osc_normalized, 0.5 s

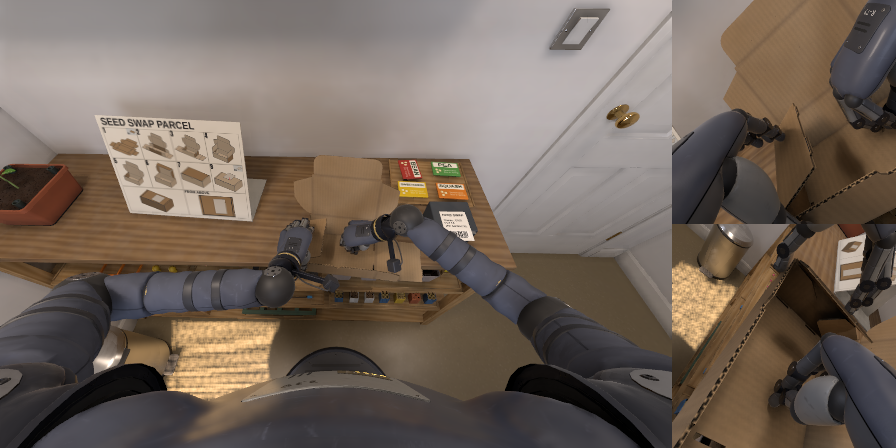R 452 -53 835, 14 0 -99, 14 99 2, 0, tips 13 53 121, 20 41 121, 6 53 124, -13 51 122, -28 53 110. L 432 79 894, 35 -3 -94, -93 13 -35, 95, tips 16 8 122, 20 -98 126, 4 -106 125, -13 -107 122, -28 -104 102. Base. Head 0 56. Camera 117 1 1467, 56 0 -83, 0 -100 0

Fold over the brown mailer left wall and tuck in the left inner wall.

[0.014, 0.010, 0.059, 0.011, -0.022, -0.002, 1.00, 0.000, 0.000, 0.000, 0.000, 0.000, 0.000, 0.000, 0.000, 0.000, 0.000, 0.000, 0.000, 0.000, 0.000, 0.000, -0.002, 0.002, 0.026, 0.000, -0.043, 0.019, -0.96, 0.000, 0.000, 0.000, 0.003, -0.011, -0.005, 0.000, 0.000, 0.000, 0.000, 0.000, 0.000, 0.000, 0.000, 0.000, 0.000, 0.000, 0.000, 0.000, 0.000]
